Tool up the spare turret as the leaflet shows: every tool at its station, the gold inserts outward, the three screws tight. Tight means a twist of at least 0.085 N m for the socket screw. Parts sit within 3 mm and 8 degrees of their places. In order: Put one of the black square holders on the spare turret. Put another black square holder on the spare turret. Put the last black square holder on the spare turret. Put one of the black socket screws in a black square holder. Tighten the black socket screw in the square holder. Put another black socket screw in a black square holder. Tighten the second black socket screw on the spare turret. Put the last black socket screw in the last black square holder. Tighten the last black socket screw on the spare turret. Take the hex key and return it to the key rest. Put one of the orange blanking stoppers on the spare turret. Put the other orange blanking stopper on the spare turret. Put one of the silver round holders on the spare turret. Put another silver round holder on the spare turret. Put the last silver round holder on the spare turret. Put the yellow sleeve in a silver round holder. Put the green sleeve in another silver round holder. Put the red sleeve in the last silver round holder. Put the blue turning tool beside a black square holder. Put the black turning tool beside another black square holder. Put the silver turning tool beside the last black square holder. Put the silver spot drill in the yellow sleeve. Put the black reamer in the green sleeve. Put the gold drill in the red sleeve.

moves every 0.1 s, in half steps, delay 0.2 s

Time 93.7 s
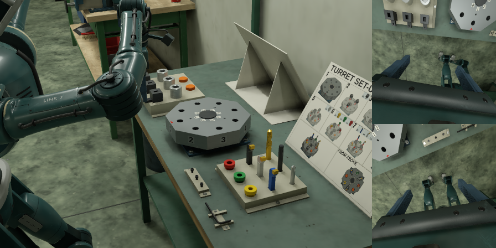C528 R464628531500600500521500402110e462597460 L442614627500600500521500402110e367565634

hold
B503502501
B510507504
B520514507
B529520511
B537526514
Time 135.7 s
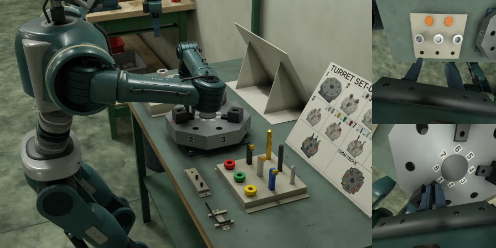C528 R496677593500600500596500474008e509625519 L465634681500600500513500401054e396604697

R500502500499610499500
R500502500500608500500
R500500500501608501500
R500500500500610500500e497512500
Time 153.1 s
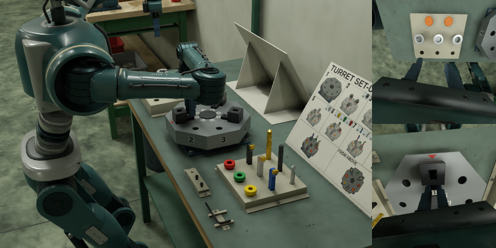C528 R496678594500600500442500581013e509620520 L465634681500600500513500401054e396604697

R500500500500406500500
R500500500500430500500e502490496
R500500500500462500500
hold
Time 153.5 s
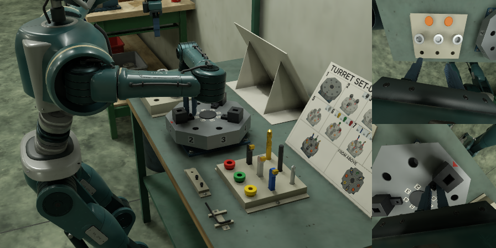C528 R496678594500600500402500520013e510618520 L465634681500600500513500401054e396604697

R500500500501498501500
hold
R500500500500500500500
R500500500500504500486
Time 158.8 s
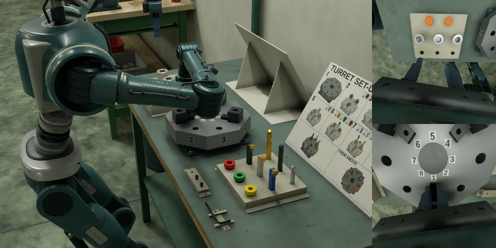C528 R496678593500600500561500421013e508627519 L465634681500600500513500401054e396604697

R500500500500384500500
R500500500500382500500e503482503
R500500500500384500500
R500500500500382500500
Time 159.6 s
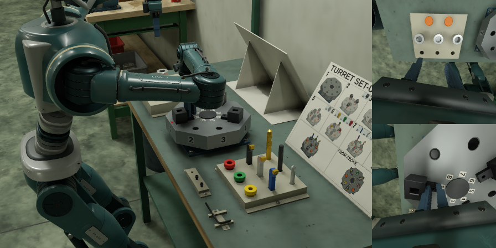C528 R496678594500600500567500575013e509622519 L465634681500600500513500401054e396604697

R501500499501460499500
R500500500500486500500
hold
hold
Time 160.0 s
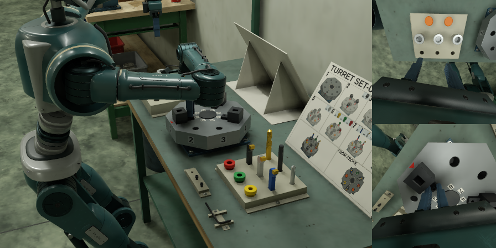C528 R496678594500600501518499598013e509621519 L465634681500600500513500401054e396604697

R500500500500528500486
R499500501500558500500
R499500501500586500500
R499500501500606500500
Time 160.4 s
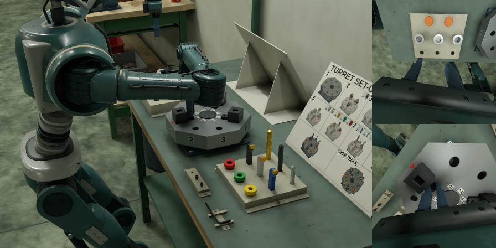C528 R496678594500600500525500597009e509621519 L465634681500600500513500401054e396604697

R499500501500616500500e499508501
R499500501500618500500
R499500501500618500500
R499500501500618500500e499508499
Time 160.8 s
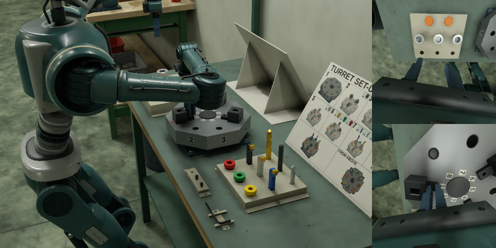C528 R496678593500600500584500554008e509623519 L465634681500600500513500401054e396604697

R500500503501618499500
R500500503501618499500
R500500503501618499500
R500500503501616501500e499510499
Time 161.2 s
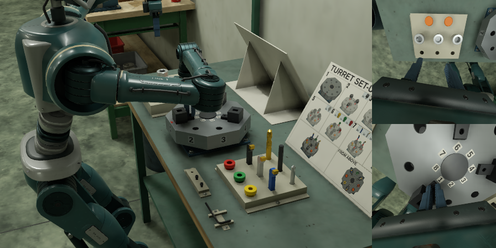C528 R496678593500600499596499471008e509625519 L465634681500600500513500401054e396603697

R501500501501618501500
R501500501501618499500
R501500501501618499500
R501500501500616500500
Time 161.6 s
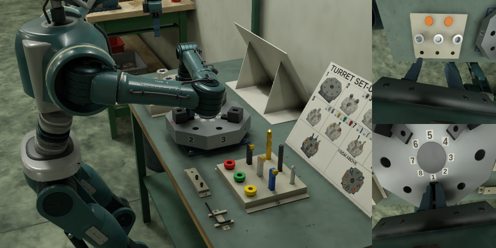C528 R496678593500600499538500407008e508628519 L465634681500600500513500401054e396604697

R503500500500618500500e496516498
R503500500500614500500
R501500499500596500500
R501500499500572500500
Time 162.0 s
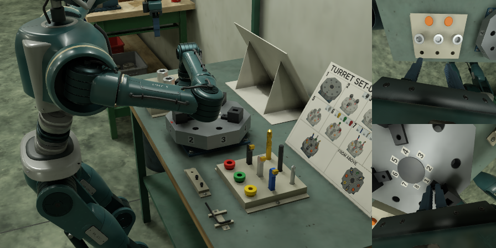C528 R496678593499600500453499412008e507632520 L465634681500600500513500401054e396604697

R501500499500540500500
hold
hold
R501500499499472499515e504486499
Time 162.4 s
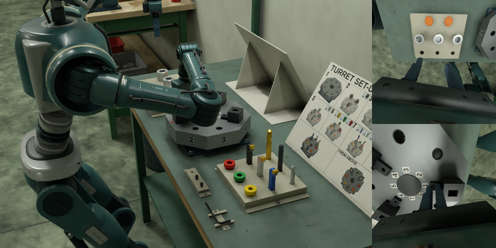C528 R496678593499600500414499449008e506635520 L465634681500600500513500401054e396604697

R501500499499442499505
R501500499500412500500
R497502497499392501500
R500500500500384500500
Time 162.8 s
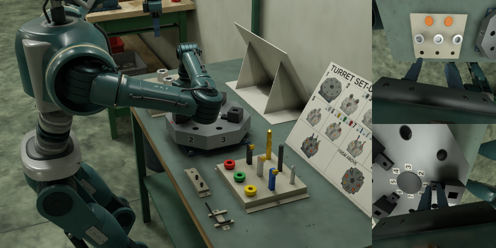C528 R496678594500600500426500433017e507633520 L465634681500600500513500401054e396604697

R500500500500382500500e506480497
R500500500500382500500
R500498500500382500500
R500500500500382500500
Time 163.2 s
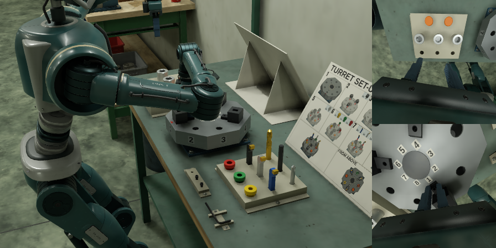C528 R496678593500600500500500400013e508630519 L465634681500600500513500401054e396604697

R500500500500380500500
R500500500500382500500e504480499
R500500500500382500500
R500500500500382500500
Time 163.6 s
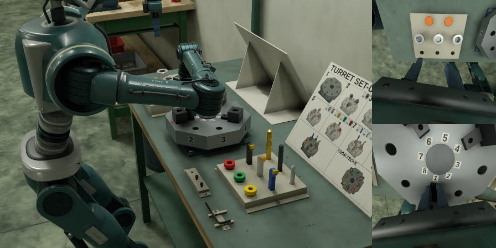C528 R497678593500600500578500437013e508627519 L465634681500600500513500401054e396604697

R500500500500380500500
R500500500500382500500
R500498500500384500500
R500500500500382500500e501484504
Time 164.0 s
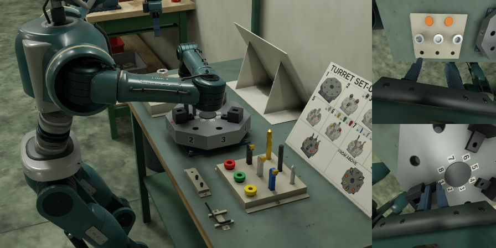C528 R497678593500600500598500521013e509624519 L465634681500600500513500401054e396604697

R500500500500386500500
R500500500500404500500
R500500500500428500500
R500500500500460500500
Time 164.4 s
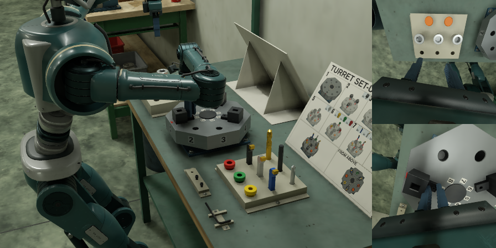C528 R496678594500600500547500588013e509621519 L465634681500600500513500401054e396603697

hold
hold
R500500500500526500486
R497500500500558500500
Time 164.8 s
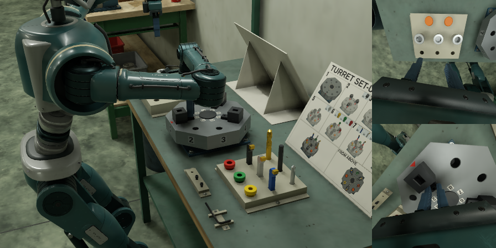C528 R496678594500600500515500599013e509621519 L465634681500600500513500401054e396603697

R497500500500588500500e500502500
R497500500500606500500
R499500501500616500500
R499500501500618500500
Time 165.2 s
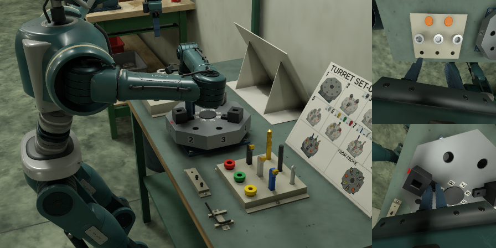C528 R496678593500600500551500586009e509621519 L465634681500600500513500401054e396604697

R499500501500620500500
R499500501500620500500e499508501
R499500501500618500500
R500500503501616499500
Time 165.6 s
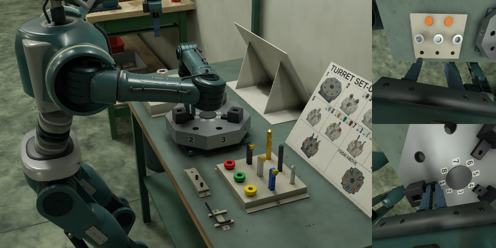C528 R496678593500600500599500515008e509624519 L465634681500600500513500401054e396604697

R500500503501618499500
R501500501500618500500e499510499
R501500501501620501500
R501500501501618499500
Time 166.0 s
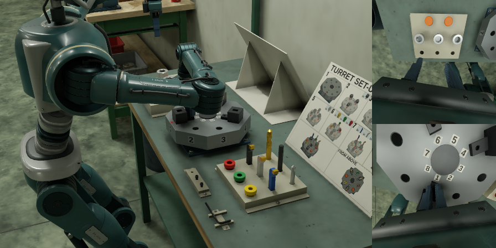C528 R496678593500600499575499434008e508627519 L465634681500600500513500401054e396604697

R501500501501618499500
R501500501500618500500
R501500499500620500500e497512500
R501500499500614500500
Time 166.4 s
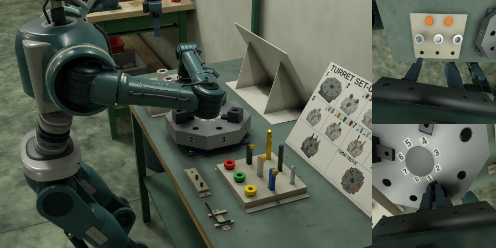C528 R496678593500600500497500400008e508630520 L465634681500600500513500401054e396604697

R501500499500598500500
R501500499500574500500
R501500499500540500500
hold
